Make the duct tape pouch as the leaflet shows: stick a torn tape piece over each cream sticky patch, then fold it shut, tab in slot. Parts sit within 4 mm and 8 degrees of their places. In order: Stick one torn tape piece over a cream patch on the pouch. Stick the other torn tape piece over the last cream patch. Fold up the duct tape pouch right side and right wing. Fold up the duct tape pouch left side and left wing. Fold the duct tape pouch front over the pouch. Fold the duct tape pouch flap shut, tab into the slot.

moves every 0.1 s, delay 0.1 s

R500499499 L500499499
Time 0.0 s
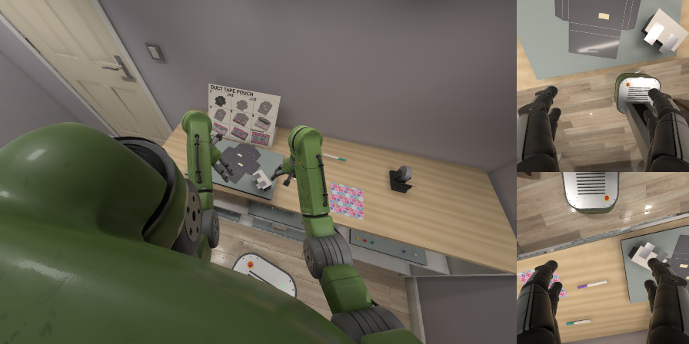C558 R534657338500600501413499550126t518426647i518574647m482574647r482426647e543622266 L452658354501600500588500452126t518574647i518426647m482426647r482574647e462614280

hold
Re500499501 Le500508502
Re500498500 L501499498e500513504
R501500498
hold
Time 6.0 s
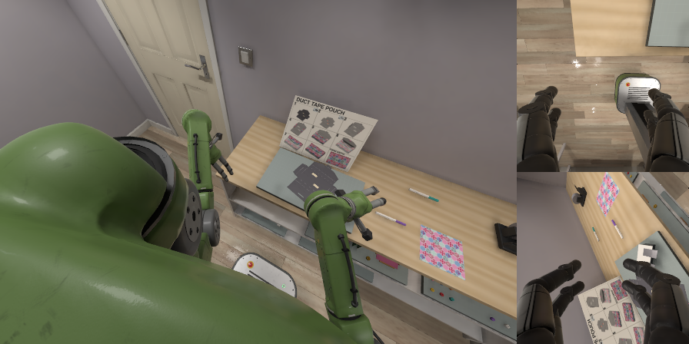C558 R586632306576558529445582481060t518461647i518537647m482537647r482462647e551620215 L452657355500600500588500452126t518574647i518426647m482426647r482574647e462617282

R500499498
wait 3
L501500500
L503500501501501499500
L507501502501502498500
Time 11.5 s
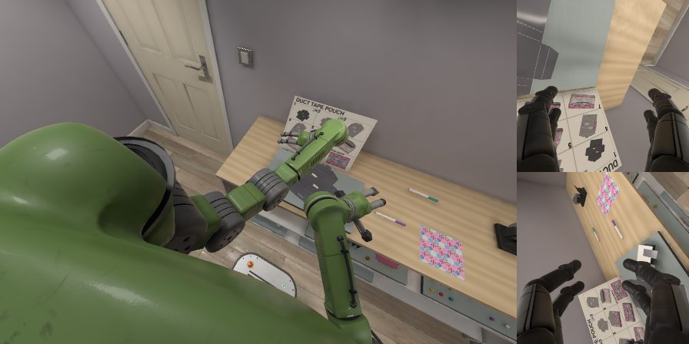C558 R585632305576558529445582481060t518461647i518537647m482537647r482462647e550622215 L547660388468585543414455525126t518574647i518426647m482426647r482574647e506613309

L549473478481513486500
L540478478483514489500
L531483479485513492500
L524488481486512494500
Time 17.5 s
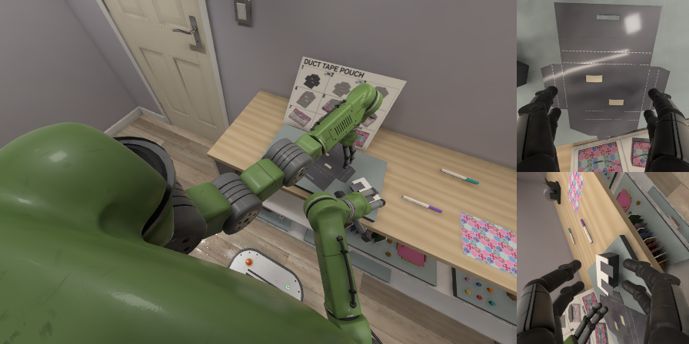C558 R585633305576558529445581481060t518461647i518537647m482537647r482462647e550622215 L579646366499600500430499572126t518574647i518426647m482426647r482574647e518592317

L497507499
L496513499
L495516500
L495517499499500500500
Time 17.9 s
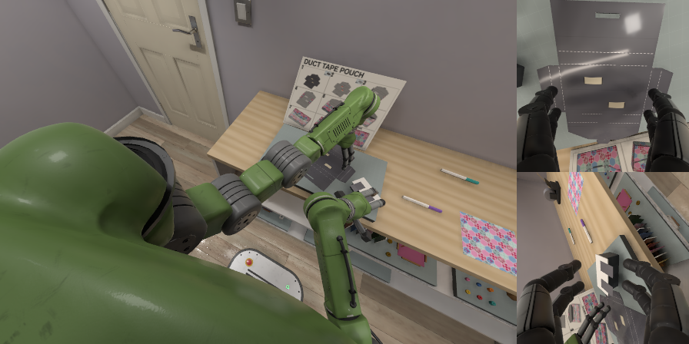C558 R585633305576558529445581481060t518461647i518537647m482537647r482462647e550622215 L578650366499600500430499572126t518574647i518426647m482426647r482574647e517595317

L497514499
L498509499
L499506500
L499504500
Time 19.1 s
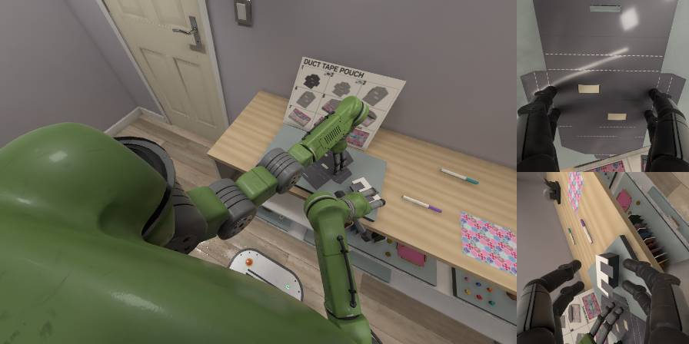C558 R586633305576558529445581481060t518461647i518537647m482537647r482462647e550622215 L573656365500600500444500583126t518574646i518425646m482425646r482574646e512601315

L480505496499518501500
L480505495499518501500m500502501
L480505495499518501500
L480505496500519501500r500498500
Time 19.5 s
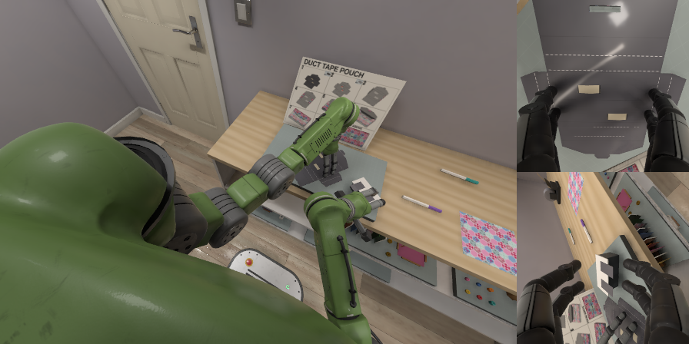C558 R586633305576558529445581481060t518461647i518537647m482537647r482462647e550622215 L565655363500600500468500595126t518574646i518425647m482426647r482575647e507603312

L480505496500519501500
L480505495499518501500
L481504496499518501500t500499500m500502500
L481505496500518501500t500499501i500503501
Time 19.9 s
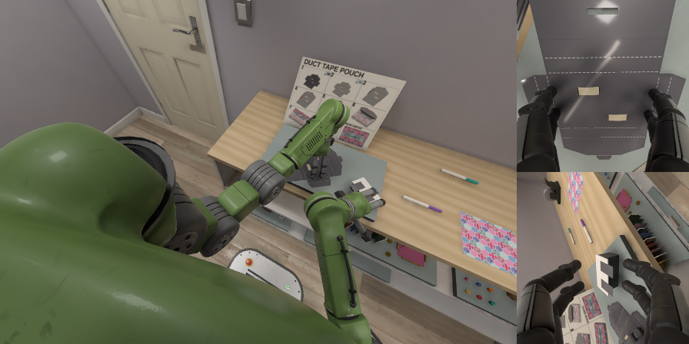C558 R586633305576558529445581481060t518461647i518537647m482537647r482462647e550622215 L557656361500600500495500600126t518574646i518425646m482426647r482574646e501605309

L481505496500518501500
L481504496500518501500r500498501
L480504496500518501500
L481505496500518501500t500498500i500503501m500501501
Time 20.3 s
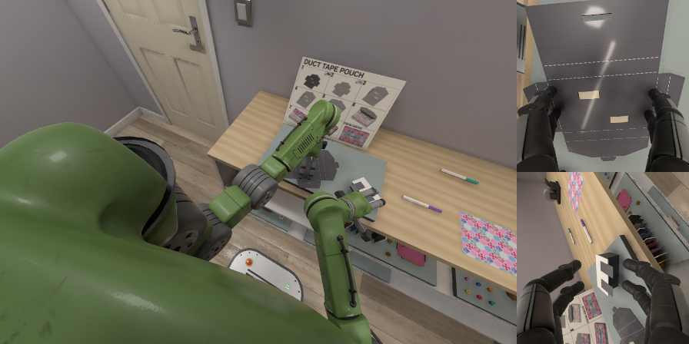C558 R586633305576558529445581481060t518461647i518537647m482537647r482462647e550622215 L550656360500600501522499598126t518575647i518425646m482426646r482574646e496606306

L482505496499517501500
L484505497499515501500
L486505497500512501500i500503501
L490505497500508501500
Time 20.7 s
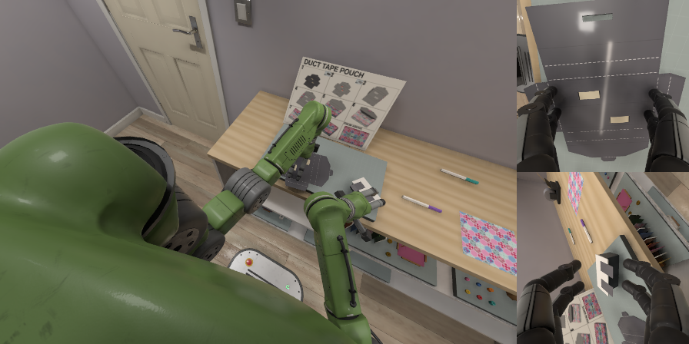C558 R586633305576558529445581481060t518461647i518537647m482537647r482462647e550622215 L544656359500600500542500591126t518575646i518426646m482427647r482574646e493606304

L493505498500505501500t501498501r500498501
L495502498500503501500
L497500498
L498496498500501500500t500498501
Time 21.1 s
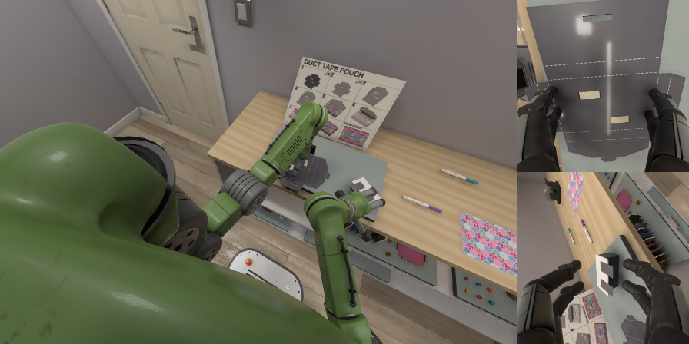C558 R586633305576558529445581481060t518461647i518537647m482537647r482462647e550622215 L541655358499600500549500587126t519574646i518426646m482427647r482574646e491606303

L499492499t500498501i500502501m500499500
L499490499t499500500i500499500r500499500
L499490500r500501500
L496488501499500498500t500502499i500498499
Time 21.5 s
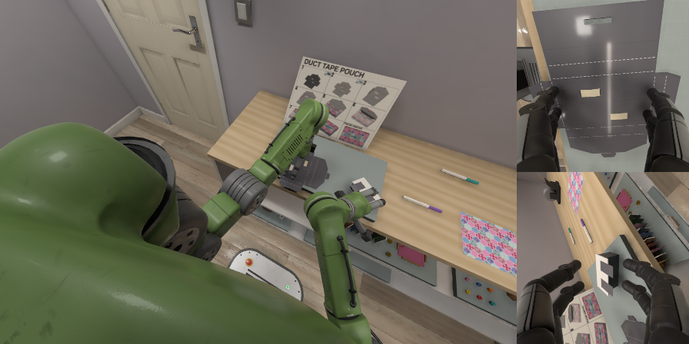C558 R586633305576558529445581481060t518461647i518537647m482537647r482462647e550622215 L541652358500600500550500587126t518573647i518428647m482426647r482572647e491604303

L492485503498500496500
L486483506496499492500
Re500501500 L482483509493499489500e485491507
L478484512492499487500
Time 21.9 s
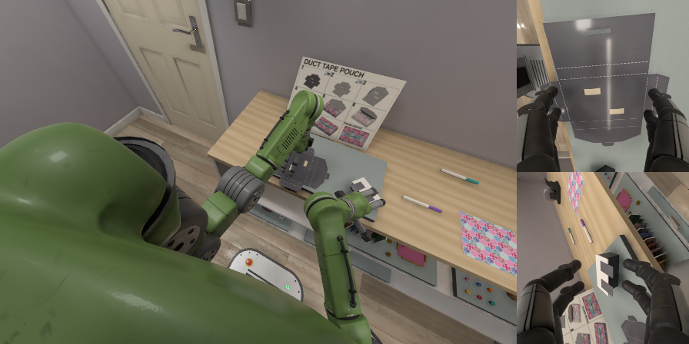C558 R586633305576558529445581481060t518461647i518537647m482537647r482462647e550623215 L537646360509600496549499587126t519574646i518426646m482426647r482574647e486601305

L476486513492499486500
L477488511492499486500
L480488510493499488500
L486492507495499492500
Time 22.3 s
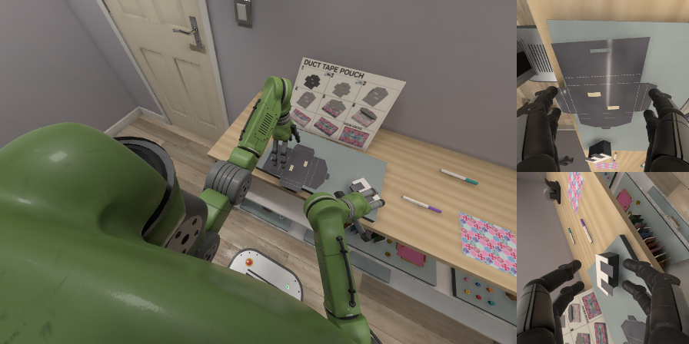C558 R586634305576558529445581481060t518461647i518537647m482537647r482462647e550623215 L528640365529594484548500588126t519574646i518426646m482426647r482574647e479600309

L492495503497500495500
L496498501
hold
hold
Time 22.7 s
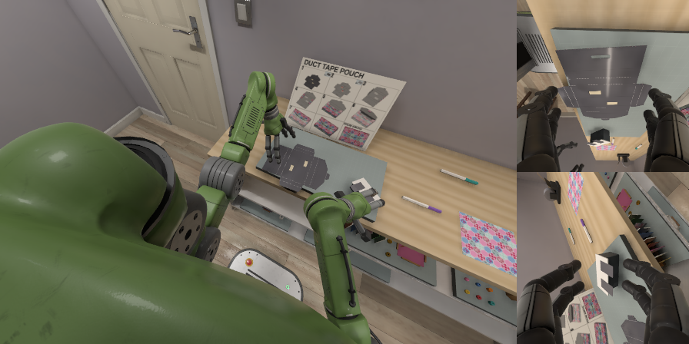C558 R586634305576558529445582481060t518461647i518537647m482537647r482462647e550623215 L525638367535592481548500588126t519574646i518426646m482426647r482574647e477599311

hold
hold
hold
L501499499
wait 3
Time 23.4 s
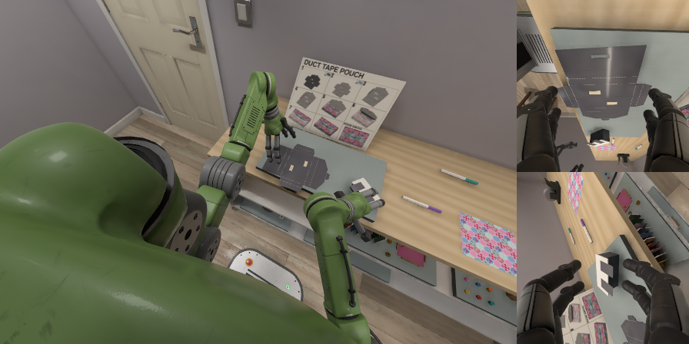C558 R586634305576558529445582481060t518461647i518537647m482537647r482462647e550623215 L525638367535592481548500588126t519574646i518426646m482426647r482574647e477599311

R500503499501500498500t500506500i500494500m500494500r500506500e500508500
R501506500502500495500t500511500i500489500m500489500r500511500
R502511502503500491500t500512500i500488500m500488500r500512500
R503515502505500487500t500513500i500488500m500488500r500512500 L500499499
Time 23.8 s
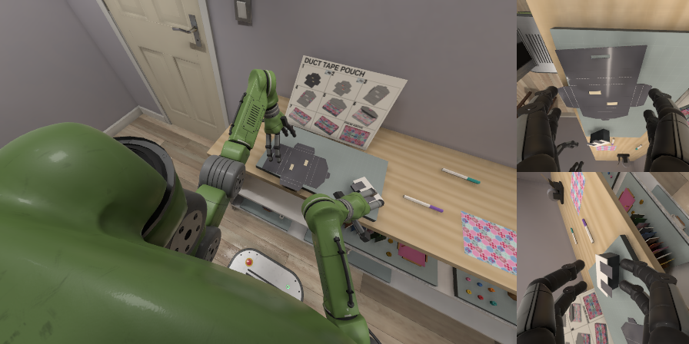C558 R586635306580551530452586483042t518471647i518529647m482529647r482471647e551625214 L525636367535592481548500588126t519574646i518426646m482426647r482574647e477598311

R503518503506500485500t500512500i500488500m500488500r500512500
R504519503505500485500t500508498i500488497m500488497r500512497
R505516503504500488500t500502500i500498500m500498500r500502500
R507512504504499492500t500502499i500497499m500497499r500503499
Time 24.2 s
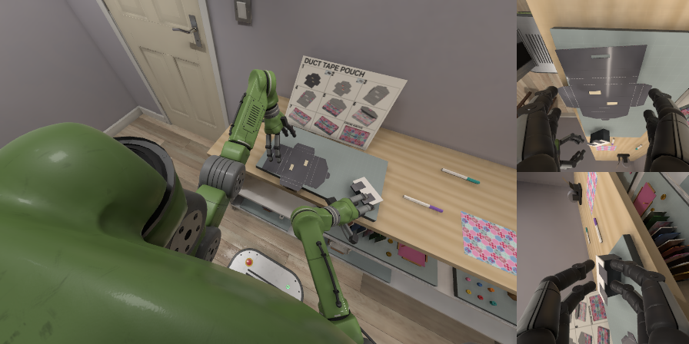C558 R588641307589533533469594489019t518482646i518517646m482517646r482483646e552628212 L525637367535592481548500588126t519574646i518426646m482426647r482574647e477598311

R510507504502499495500t500512496i500485495m500485495r500515495
R511503503501500498500t500501501i500499501m500499501r500501501
R508500502t500504499i500493498m500493498r500507498
R505500500t500494502i500507503m500507503r500493503
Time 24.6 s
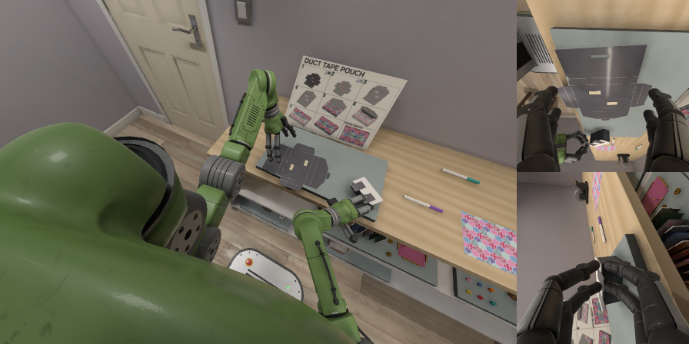C558 R593644309590526534475596492008t518487645i518511645m482511645r482489645e551631212 L525637367535592481548500588126t519574646i518426646m482426647r482574647e477598311

Rt500497501
R500500499i500506502m500506502r500494502
hold
hold
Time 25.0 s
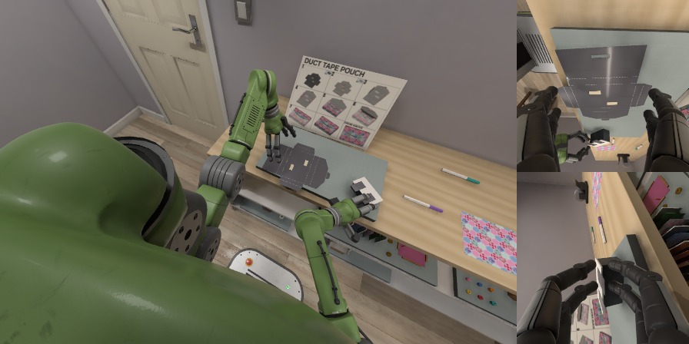C558 R593644310590526534475596492017t518483647i518516646m482516646r482484646e551631212 L525637367535592481548500588126t519574646i518426646m482426647r482574647e477598311

Rt500503500i500497500m500497500r500503500
Rt500505500i500495500m500495500r500505500
Rt500505500
Rt500505500i500495500m500495500r500505500
Rt500505500i500495500m500495500r500505500
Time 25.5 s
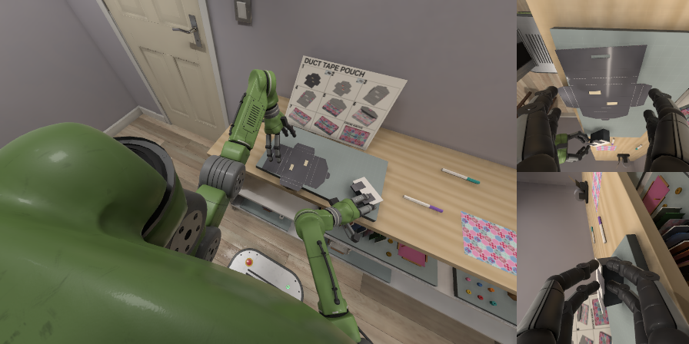C558 R593644310590526534475596492008t518488647i518512647m482512647r482487647e551631212 L525637367535592481548500588126t519574646i518426646m482426647r482574647e477598311

Rt500505500i500495500m500495500r500505500
Rt500505500i500495500m500495500r500505500
Rt500502500i500497500m500497500r500503500
Rt500507497i500489495m500489495r500511495
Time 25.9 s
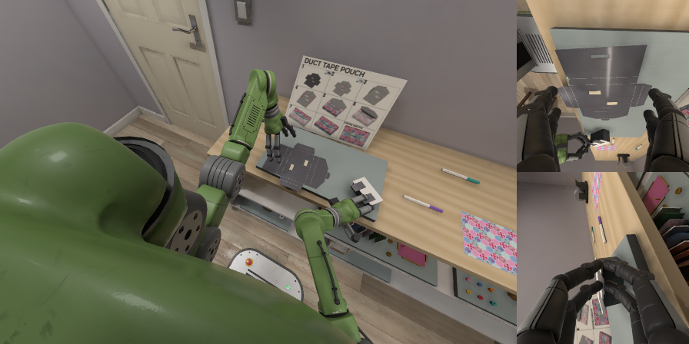C558 R593644310590526534475596492000t518493647i518508647m482507647r482492647e551631212 L525637367535592481548500588126t519574646i518426646m482426647r482574647e477598311

Rt500516491i500476486m500476486r500524486
Rt500525483i500464474m500464474r500536474
R500499499499500501500t500527482i500463472m500463472r500538471
R500497499499500503500
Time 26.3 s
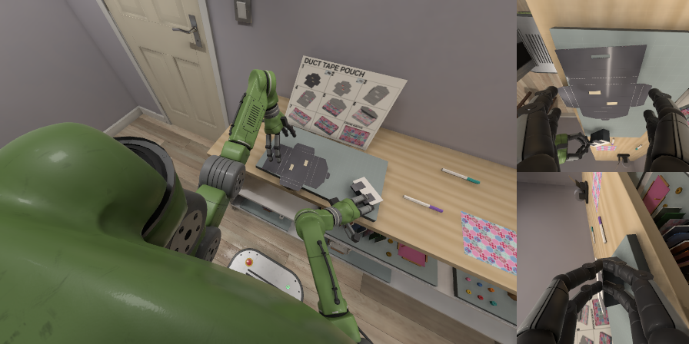C558 R593644310590527534474596491000t518496645i518505645m482504645r482494645e551631212 L525637367535592481548500588126t519574646i518426646m482426647r482574647e477598311

R501494500498500506500t500525483r500537473
R502491500497500508500
R503488500495500511500
R505485501494500514500
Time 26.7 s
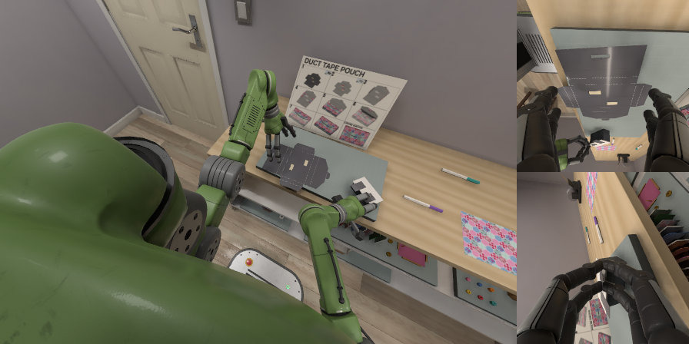C558 R594641310587537533465593488000t518496645i518505645m482504645r482494645e551629213 L525637367535592481548500588126t519574646i518426646m482426647r482574647e477598311

R506482502494500516500
R505480502494499517500
R501480504494497516500
R497482507495495513500
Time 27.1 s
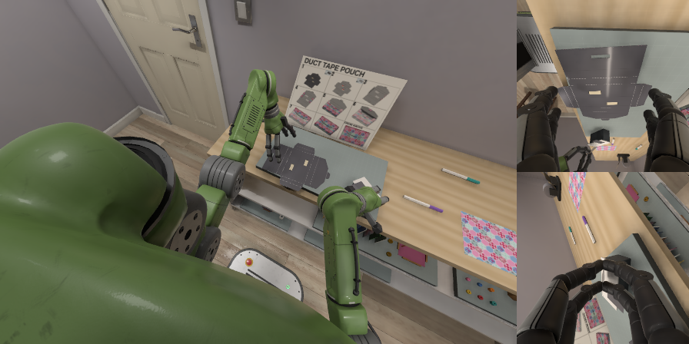C558 R596635311575560529444580479000t518496645i518505645m482504645r482494645e549625219 L525637367535592481548500588126t519574646i518426646m482426647r482574647e477598311

R489487511496492510500
R482491514496488507500
R476495517497485504500
R471497519498483503500
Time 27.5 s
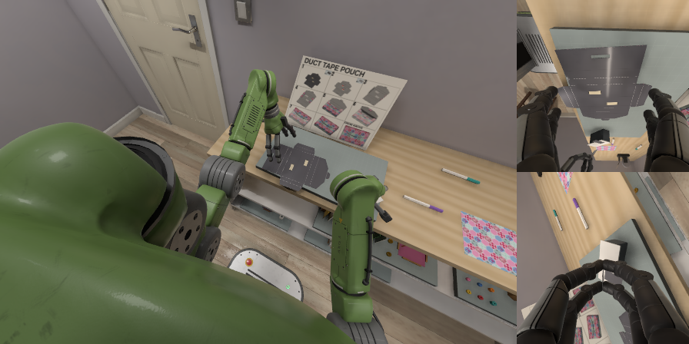C558 R588630318560572536439570463000t518496645i518505645m482504645r482494645e549621226 L525637366535592481548500588126t519574646i518426646m482426647r482574647e477598311

R470498520499481502500e499498504
R470499519499481502500e499498503
R470500519499481502500e499499506
R470500521499481502500e499500509
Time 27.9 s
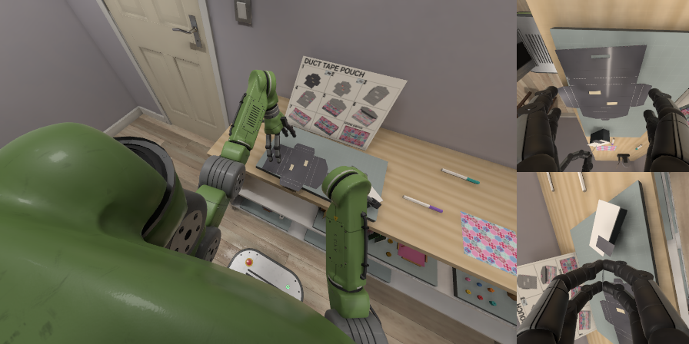C558 R574630327546574549450567445000t518496645i518505645m482504645r482494645e549621228 L525637367535592481548500588126t519574646i518426646m482426647r482574647e477598311

R469500521499482502500e499499511
R469501521499484502500e498499513
R467506523499486502500e497500515
R465510524500489502500e496501516
